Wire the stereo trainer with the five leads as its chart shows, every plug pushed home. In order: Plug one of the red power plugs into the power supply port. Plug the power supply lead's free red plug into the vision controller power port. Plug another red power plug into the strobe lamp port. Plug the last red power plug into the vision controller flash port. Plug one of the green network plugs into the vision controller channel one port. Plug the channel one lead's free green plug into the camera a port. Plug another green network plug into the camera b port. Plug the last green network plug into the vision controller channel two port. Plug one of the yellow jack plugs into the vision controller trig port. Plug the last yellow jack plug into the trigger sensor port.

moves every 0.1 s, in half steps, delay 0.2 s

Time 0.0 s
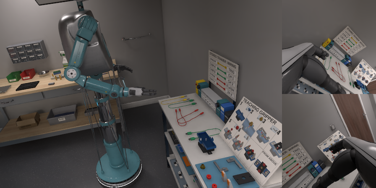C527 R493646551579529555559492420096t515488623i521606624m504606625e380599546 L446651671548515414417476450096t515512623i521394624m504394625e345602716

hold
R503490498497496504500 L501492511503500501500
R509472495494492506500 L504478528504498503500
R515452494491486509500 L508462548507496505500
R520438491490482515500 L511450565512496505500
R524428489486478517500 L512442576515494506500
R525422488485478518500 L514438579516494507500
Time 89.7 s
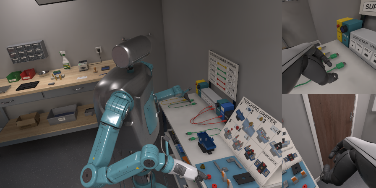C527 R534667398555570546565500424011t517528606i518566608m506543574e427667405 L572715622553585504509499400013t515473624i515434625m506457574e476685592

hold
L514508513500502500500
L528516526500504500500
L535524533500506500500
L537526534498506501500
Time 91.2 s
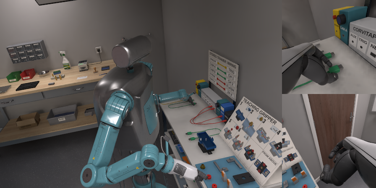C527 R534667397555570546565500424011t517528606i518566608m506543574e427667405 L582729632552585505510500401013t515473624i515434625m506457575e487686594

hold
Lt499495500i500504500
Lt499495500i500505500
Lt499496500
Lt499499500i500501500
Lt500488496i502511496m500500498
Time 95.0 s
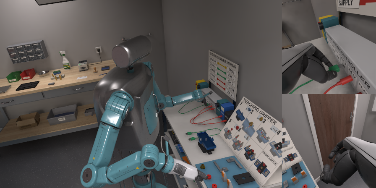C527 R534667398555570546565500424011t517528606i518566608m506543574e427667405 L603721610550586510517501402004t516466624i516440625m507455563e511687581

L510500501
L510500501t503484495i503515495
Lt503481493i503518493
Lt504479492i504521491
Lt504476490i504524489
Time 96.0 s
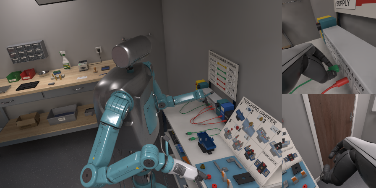C527 R534667397555570546565500424011t517528606i518566608m506543574e427667405 L605721610550586510517501401003t515465624i516440625m507455563e512686581

L521500493
L523500492
L524498494
L522500494
L520500495t505474489
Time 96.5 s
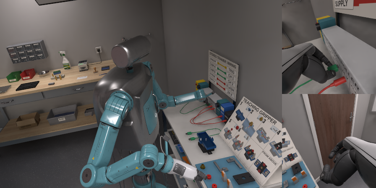C527 R533667398555570546565500424011t517528606i518566608m506543574e427667405 L607721609549587510518502402002t514463623i515438625m507455563e515686580

hold
hold
hold
L508500498
L502500499e494500510
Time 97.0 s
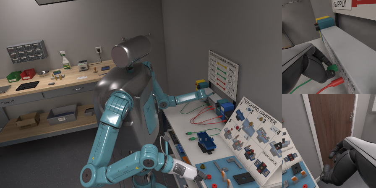C527 R533667398555570546565500424011t517528606i518566608m506543574e427667405 L608721609549587511518502402002t513463623i515437625m507455563e516685579

L498500501
L495500503
L495500503
Lt504477490i505527489
Lt502484494i503519493m500499499
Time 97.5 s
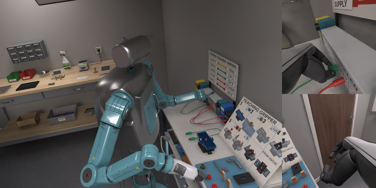C527 R534667397555570546565500424011t517528606i518566608m506543574e427667405 L607721610550586510517501401002t514464623i515438625m507455563e514686581

hold
Lt502480492i504522491
L498500501t503475489i505526489m500500501
L501500502t503472487i505528487
Lt502486495i503515495
Lt501500500i500499500m500500499
Lt500501500i499499500m500500499
Lt500501500i499498500
Lt500501500i499498500
Lt500503500i499497500m500500501
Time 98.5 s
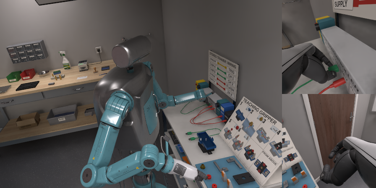C527 R534667398555570546565500424011t517528606i518566608m506543574e427667405 L607721610550586510517501401006t514467624i516437625m507455562e514686581

Lt500504500i500497500
Lt500504500i500499500
Lm500501503
Lt501502500i500499500m500501506
L492492498m500502506
L476476495m499501507
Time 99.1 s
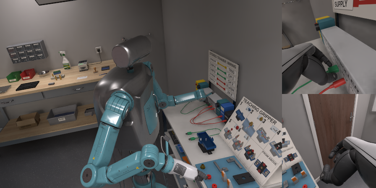C527 R534667398555570546565500424011t517528606i518566608m506543574e427667405 L607721610550586510517501401012t514472624i515434625m507455564e514686581

L461466496500498500500m499500505
L454464500500496500500m500500505
L452474513500488500500m500500502
L449488531500478500500m500500502
L447500548499470498500
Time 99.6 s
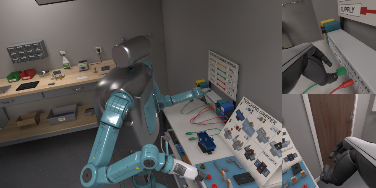C527 R534667398555570546565500424011t517528606i518566608m506543574e427667405 L600715610550586510518501402013t515472624i515433625m506457572e508687582

L445508558499464498500e485502506
L447512562500462500500e491500508
L449512561502462499500e494500506
L453510556502466499500
L457508547500470500500
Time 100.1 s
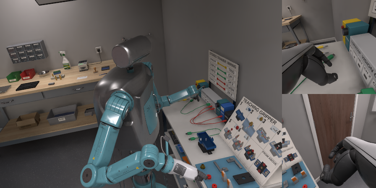C527 R534667398555570546565500424011t517528606i518566608m506543574e427667405 L586714623547586523544500410013t515473624i515433625m506457574e503688582

L470506533500480500500
L486504517500490500500
hold
hold
hold
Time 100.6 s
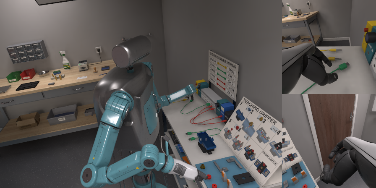C527 R534667398555570546565500424011t517528606i518566608m506543574e427667405 L577716633541585532563500422013t515473624i515433625m506457574e503688583

L506508515500498500500
L511516533
L516522546500496500500
L516526546500494500500
L514528538
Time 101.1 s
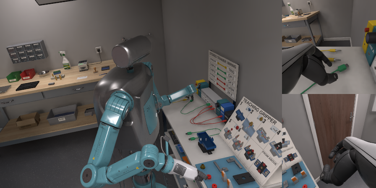C527 R534667397555570546565500424011t517528606i518566608m506543574e427667405 L578718637540585533564500423013t515473624i515433625m506457574e505688584

L509526525500498500500
L505526513
L503528505
L501524502
L500518500
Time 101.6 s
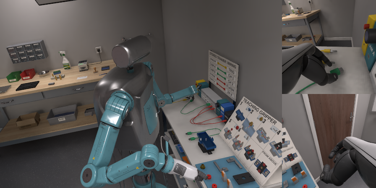C527 R534667398555570546565500424011t517528606i518566608m506543574e427667405 L581726645539585534566500425013t515473624i515433625m506457574e510686587

L499510498
hold
hold
Lt500499501i500503500
Lt500497501i500505500
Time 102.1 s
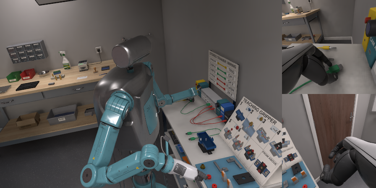C527 R534667398555570546565500424011t517528606i518566608m506543574e427667405 L581729645539585534566500425013t515473624i515433625m506457574e510686586

Lt500496500i500505500
Lt500495500i500506500
Lt500494500i501506500
Li501506500
Lt500495498i501506498
Lt501483494i503517493m500500498
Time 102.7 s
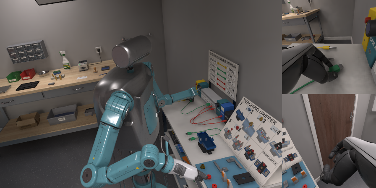C527 R534667397555570546565500424011t517528606i518566608m506543574e427667405 L581729645539585534566500425006t516469625i516439626m506457574e510686586

Lt503472488i505527487m500500497
Lt502476491i504521491
Lt501485495i502514495m500500497
Lt501487496i500512495m500500497
Li494513494m500500497
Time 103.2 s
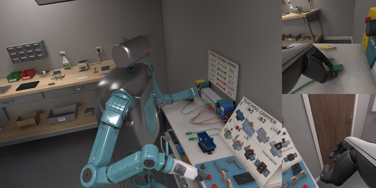C527 R534667398555570546565500424011t517528606i518566608m506543574e427667405 L581729645539585534566500425003t516467624i522442626m506457571e510686586

Lt503488496i499514495m500500497
hold
Li502513495m500500497
L500496500
L500480500m500500497e496498509
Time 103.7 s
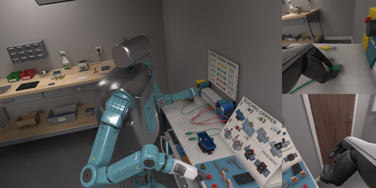C527 R534667398555570546565500424011t517528606i518566608m506543574e427667405 L581729645539585534566500425004t516467624i516440625m506456567e510686586

L498462501500502500500
L495456507501510502500
L491462512499518503500i502513496m500499498
L488478516499526503500
L490490519499532503500
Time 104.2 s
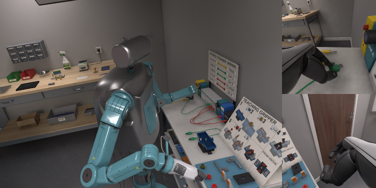C527 R534667398555570546565500424011t517528606i518566608m506543574e427667405 L581723646540585533564500423004t516467624i516441625m506456564e508686589

L502496524499536503500
L517498530499536503500
L520496537501534502500
L518496540500532500500t502485496i503515495
L520496537497528499500t502482494i503518493e490480544
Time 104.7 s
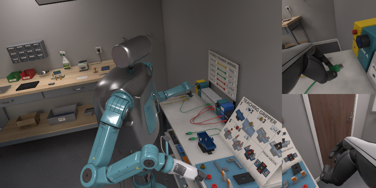C527 R534667398555570546565500424011t517528606i518566608m506543574e427667405 L581719651545587521539501408005t516467624i516441625m506455562e499684596

L524502530497520499500t502479492i503520491e502480536
L530508520499512498500t503477491i504523490
L530510508t502478492i504521491
L520506503t502481493i504519493
Lt501487496i502513496
